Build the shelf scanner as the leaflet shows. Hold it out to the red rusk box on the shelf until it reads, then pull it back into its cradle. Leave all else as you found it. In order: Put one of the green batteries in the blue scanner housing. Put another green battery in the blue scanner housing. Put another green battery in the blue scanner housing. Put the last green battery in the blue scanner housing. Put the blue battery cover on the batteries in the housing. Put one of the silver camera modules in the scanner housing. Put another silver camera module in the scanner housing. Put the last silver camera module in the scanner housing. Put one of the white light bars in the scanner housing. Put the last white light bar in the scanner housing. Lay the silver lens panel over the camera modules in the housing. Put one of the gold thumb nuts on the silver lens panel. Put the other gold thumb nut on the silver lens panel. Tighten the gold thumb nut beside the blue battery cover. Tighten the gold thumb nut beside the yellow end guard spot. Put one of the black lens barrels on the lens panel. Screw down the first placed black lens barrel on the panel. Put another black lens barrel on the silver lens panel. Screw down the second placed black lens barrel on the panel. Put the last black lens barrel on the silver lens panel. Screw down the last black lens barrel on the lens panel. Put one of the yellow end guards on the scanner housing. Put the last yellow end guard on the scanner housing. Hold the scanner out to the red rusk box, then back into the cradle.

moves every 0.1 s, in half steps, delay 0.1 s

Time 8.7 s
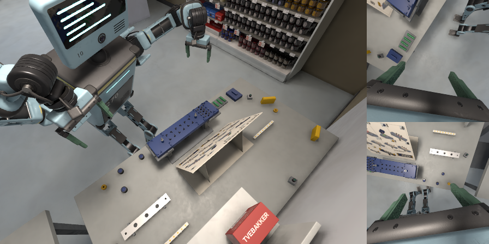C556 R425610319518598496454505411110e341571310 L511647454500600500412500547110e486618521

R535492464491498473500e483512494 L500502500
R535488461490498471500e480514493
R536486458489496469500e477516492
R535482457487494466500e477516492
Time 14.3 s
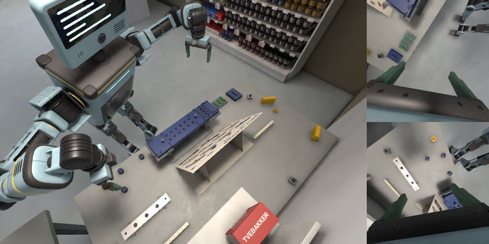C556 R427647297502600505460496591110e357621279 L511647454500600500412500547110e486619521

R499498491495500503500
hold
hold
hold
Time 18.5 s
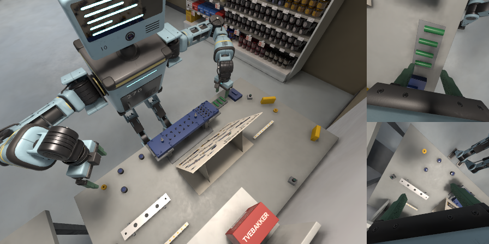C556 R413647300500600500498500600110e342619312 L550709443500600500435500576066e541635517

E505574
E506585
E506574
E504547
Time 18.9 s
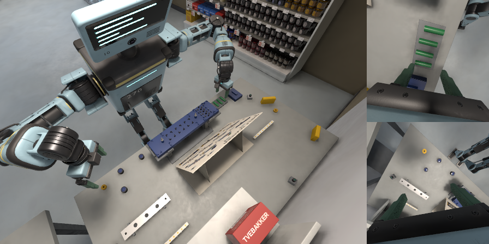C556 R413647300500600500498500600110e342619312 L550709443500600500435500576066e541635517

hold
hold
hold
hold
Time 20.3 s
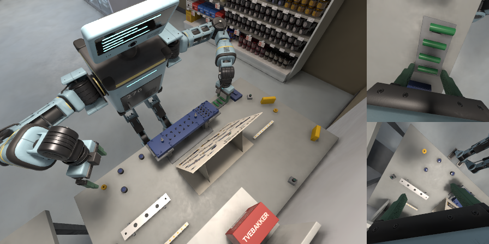C556 R413647300500600500498500600110e342619312 L552718441500600500436500577066e544637513

hold
L502502501
hold
L502502501
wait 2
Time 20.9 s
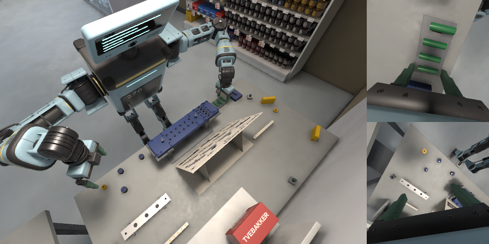C556 R413647300500600500498500600110e342619312 L552718441500600500436500577066e544637513

hold
L500500500500500500460
L500500500500500500460
L500500500500500500460
L500500500500500500490
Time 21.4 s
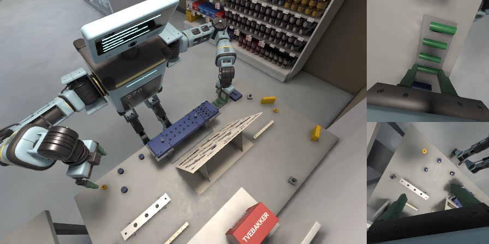C556 R413647300500600500498500600110e342619312 L552718441500600500436500577049e544637513

L500488500500500500490
L500468500500500500490
L493442489500512500500
L480416468502532501500
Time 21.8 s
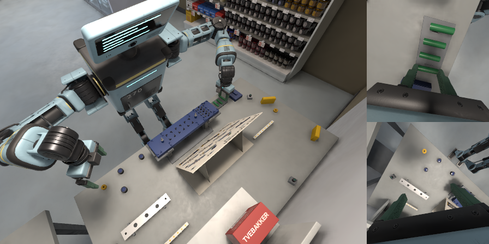C556 R413647300500600500498500600110e342619312 L552715441500600500436500577049e543636514

L467404449502550501500
L460406436500562500500
L456412428500568500500
L451416424503572500500
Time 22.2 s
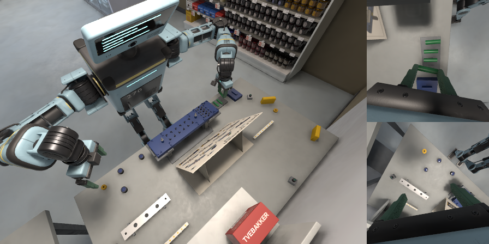C556 R413647300500600500498500600110e342619312 L546696431500600499465501594049e547635508

L448424418503572500500e540476404
L445434413502574501500e534470393
L441448408500574500500e525474381
L438468400500574500500e517480372
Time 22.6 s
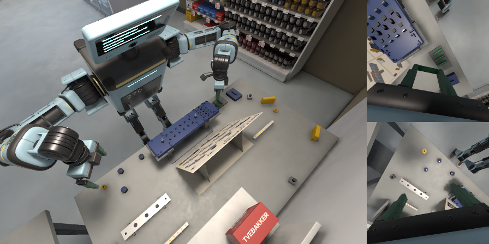C556 R413647300500600500498500600110e342619312 L535679414500600500520500598049e555630487

L439486404500568500500e508490377
L445496413500560500500e500492393
L457506433500546500500
L472510456499530502500
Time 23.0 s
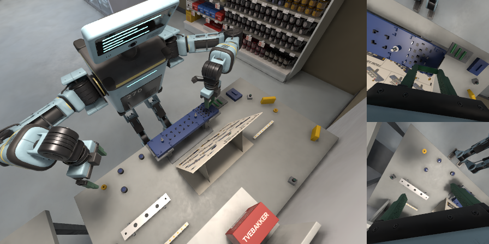C556 R413647300500600500498500600110e342619312 L522675393500600501566499575049e557627461

L485512477499516502500
L496506492
hold
hold
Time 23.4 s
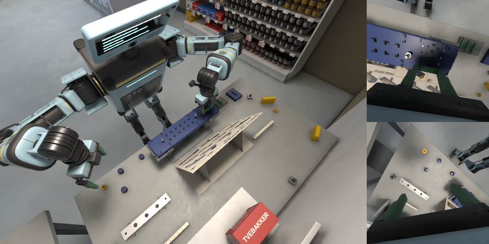C556 R413647300500600500498500600110e342619312 L518676387500600500576500565049e556628453

L500500500
L501504498
L505508497
L507512495500502500500
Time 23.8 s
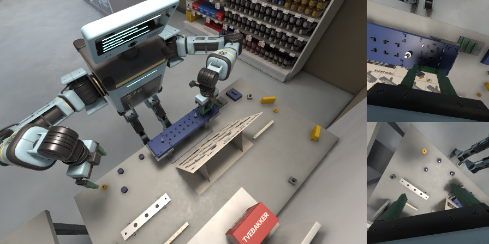C556 R413647300500600500498500600110e342619312 L519677387500600500576500565049e556628453

L507514495
L507514495
L503514497
L500514500
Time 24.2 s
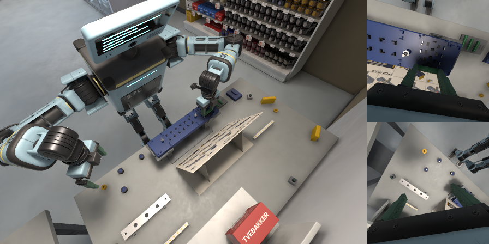C556 R413647300500600500498500600110e342619312 L520680385500600500577500564049e556630453

L500514500
L500510500
L500504500
hold
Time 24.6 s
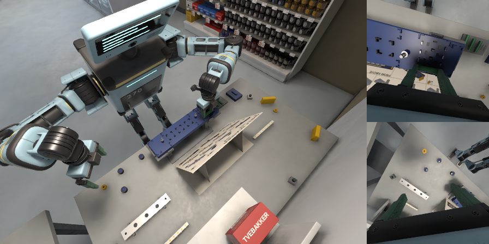C556 R413647300500600500498500600110e342619312 L520682385500600500577500564049e556631453

hold
L500506500
L500514500
L500518500
L500520500
L500512500
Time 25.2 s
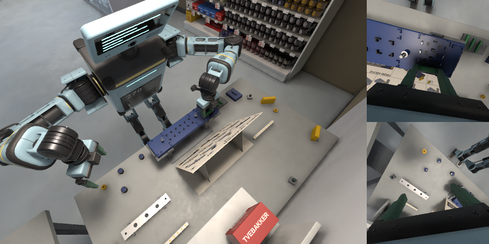C556 R413647300500600500498500600110e342619312 L520682385501600499577500564049e556631453

L499504502
L499502502
hold
hold
hold
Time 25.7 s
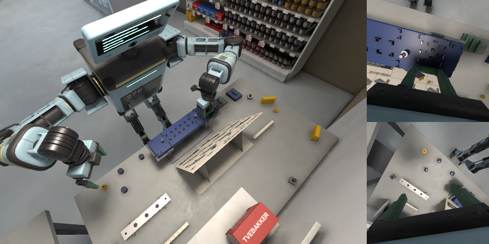C556 R413647300500600500498500600110e342619312 L520682385500600500577500564049e556631453

L500502500502500501517
hold
L500500500500500500500
hold
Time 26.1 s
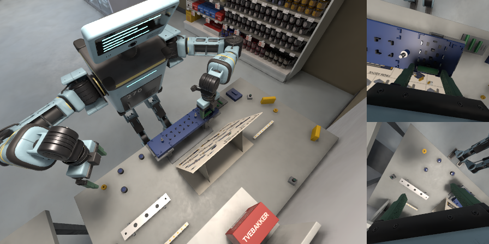C556 R413647300500600500498500600110e342619312 L520683385500600500577500564066e556631453

L500496500
L500476500
L504456508500494500500
L522460546500468500500e507478555
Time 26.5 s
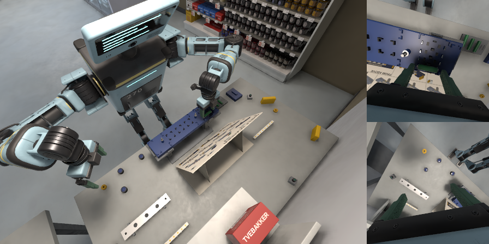C556 R413647300500600500498500600110e342619312 L520679386500600500576500565066e556630453

L540476590500440500500e509486606
L549492607500428500500e504500628
L549502605500428500500e494506627
L547518601500426500500
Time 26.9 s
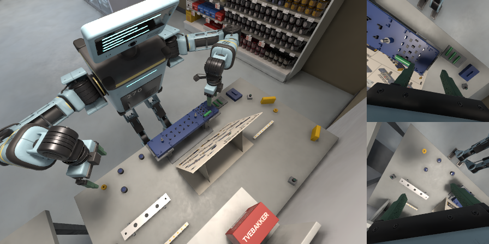C556 R413647300500600500497500600110e342619312 L529675404500600499542500591066e557628472

L543530595500424500500
L538550589502422501500
L536568579502422501500
L532582565500426500500
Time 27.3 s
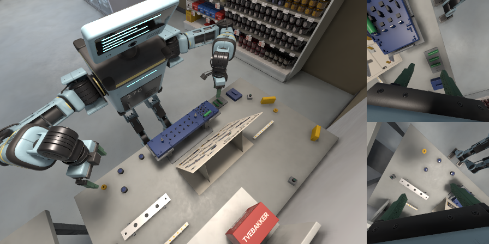C556 R413647300500600500498500600110e342619312 L537683424500600500485500599066e552632497

L525590554498432499500
L520588542498446499500
L514578530500460500500
L507558516500476500500
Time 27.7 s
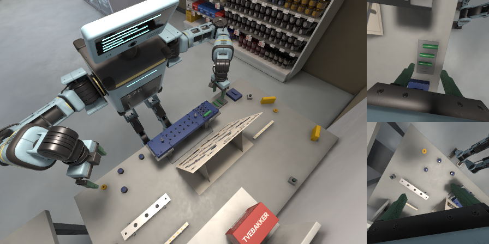C556 R413647300500600500498500600110e342619312 L543702435500600500442500581066e545635511

L502540507
L502520501
L500504500500500500500
hold
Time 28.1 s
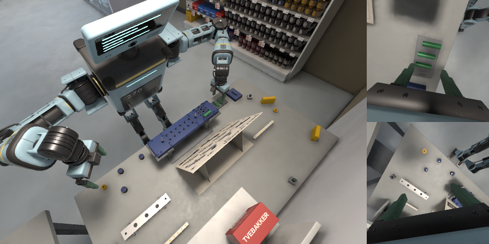C556 R413647300500600500498500600110e342619312 L543709437500600500436500577066e545636511

hold
L512520495500504500500
L523540491500506500500
L518542491
L507530495
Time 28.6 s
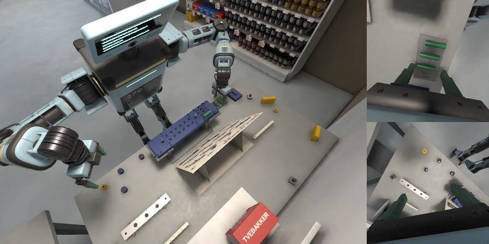C556 R413647300500600500498500600110e342619312 L546715436500600500438500578066e546637510

L500516500
hold
hold
hold
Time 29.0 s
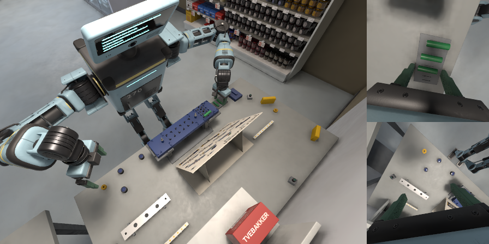C556 R413647300500600500498500600110e342619312 L547718436500600500438500579066e547638508

L500502500
L502502501
L502502501
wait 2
L500500500500500500460
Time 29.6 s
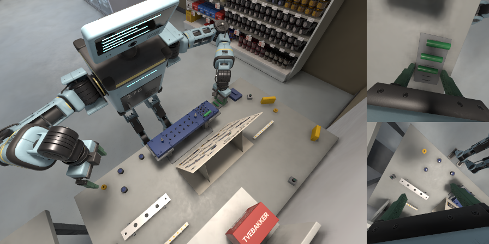C556 R413647300500600500498500600110e342619312 L547718436500600500438500579066e546639508

L500500500500500500460
L500500500500500500460
L500500500500500500460
L500498500500500500490
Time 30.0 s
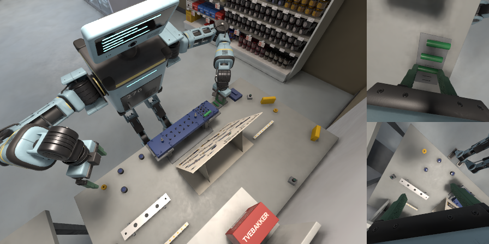C556 R413647300500600500498500600110e342619312 L547718436500600500438500579049e546639508

L500480500500500500490
L498458496500498500490
L488428483500480500500
L478406467500458500500
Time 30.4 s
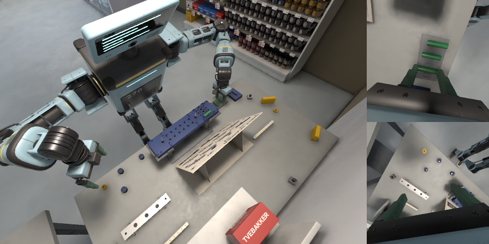C556 R413647300500600500498500600110e342619312 L546712435500600500436500577049e546638509

L468400453500442500500e522482464
L463404444500430500500
L460408439500424500500
L455414435499424502500
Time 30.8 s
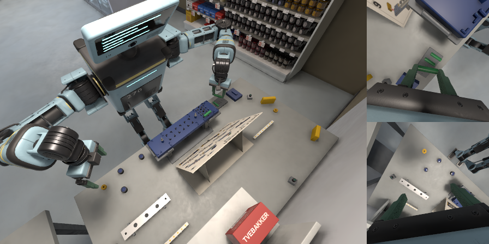C556 R413647300500600500498500600110e342619312 L539690424501600500409500541049e550634502

L452422429499422502500
L448434421500418500500e525468394
L443454412500418500500e518466383
L438476408497422500500e508470383
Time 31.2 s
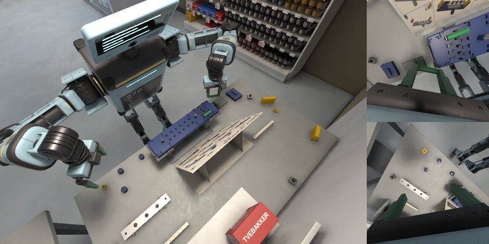C556 R413647300500600500498500600110e342619312 L529674408500600500402500482049e556629482

L442498416497430500500
L452514429497444500500
L470526455499464502500
L487528479500482500500
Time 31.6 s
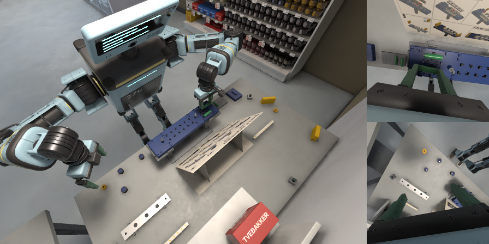C556 R413647300500600500498500600110e342619312 L517675391500600500420500440049e557625459

L497518495
hold
L500500500
hold
hold
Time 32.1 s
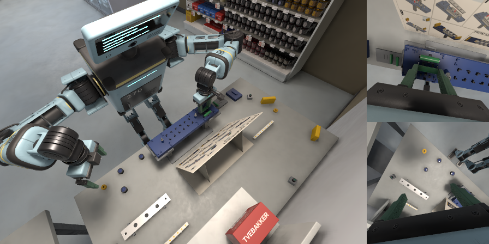C556 R413647300500600500498500600110e342619312 L516678390500600500423500436049e556626455

L503506497
L505512497
L504514498
L501514498
L500514500
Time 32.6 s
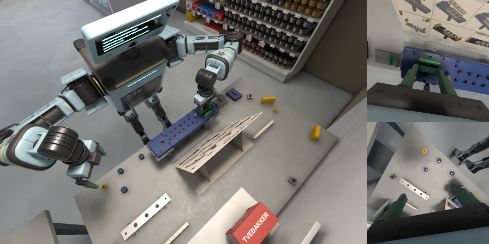C556 R413647300500600500498500600110e342619312 L517680389500600500423500436049e556627455

L500512500
hold
L500502500
hold
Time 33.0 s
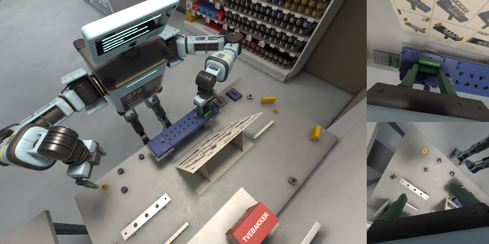C556 R413647300500600500498500600110e342619312 L517682389500600500423500436049e557629455

hold
L500508500
L500514500
L500518500
L500520500
L500512500
L500504500
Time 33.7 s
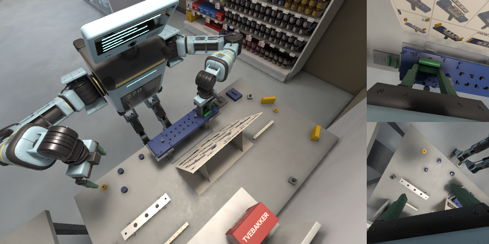C556 R413647300500600500498500600110e342619312 L517682389501600500423500436049e557629455

L500502500
hold
hold
L500502500
L500502500500500500517
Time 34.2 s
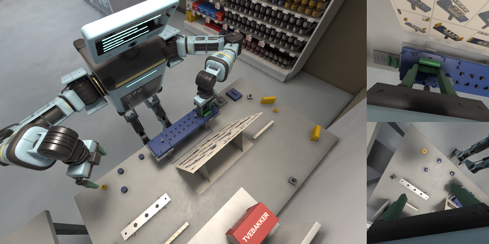C556 R413647300500600500498500600110e342619312 L517682389501600500423500436049e557629455

hold
hold
hold
L500496500
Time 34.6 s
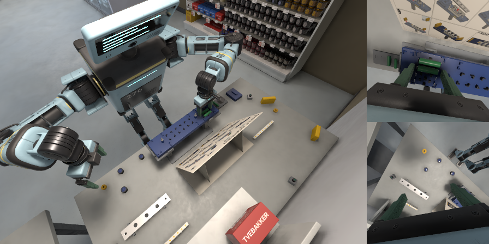C556 R413647300500600500498500600110e342619312 L517683389501600500423500436066e557629455

L500474500
L504452508500494500500e501474514
L525458554500460500500e505474566
L549480605499424502500
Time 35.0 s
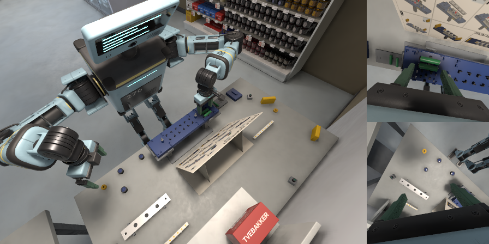C556 R413647300500600500498500600110e342619312 L517677390501600500424500435066e556626456

L556498624499410502500
L554508620500410500500
L547530606500406500500
L540556593500404500500
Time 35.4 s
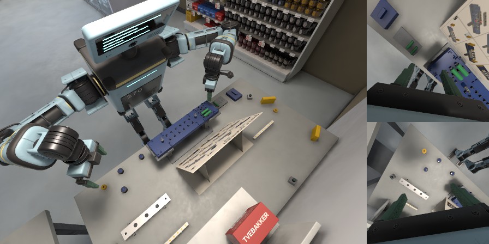C556 R413646300500600500497500600110e342619312 L528676414500600499476500403066e555627485

L532586571500406500500
L525606549500412500500
L514606530500430500500
L508592519500448500500
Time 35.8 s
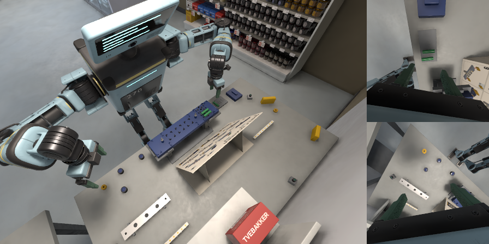C556 R413647300500600500498500600110e342619312 L535693430500600500544500410066e548634505

L504568508500470500500
L502544504500488500500
L502522501
L500508500
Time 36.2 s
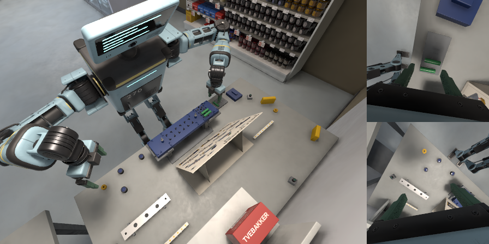C556 R413647300500600500498500600110e342619312 L536708432500600500566500425066e548637507

hold
hold
L514520496500502500500
L525540492500504500500e508500484
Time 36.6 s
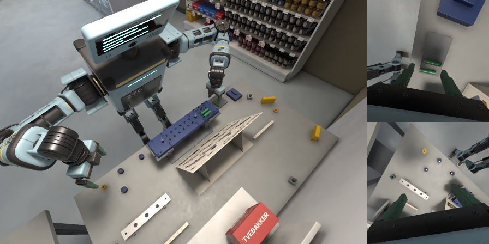C556 R413647300500600500498500600110e342619312 L536709432500600500566500425066e548637506

L519542492500504500500
L509530495
L500518500
hold
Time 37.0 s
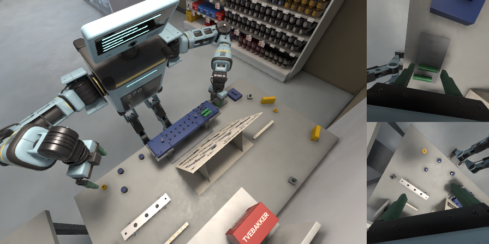C556 R413647300500600500498500600110e342619312 L540717431500600500564500423066e549638503

hold
hold
L500500500500500500460
L500500500500500500460
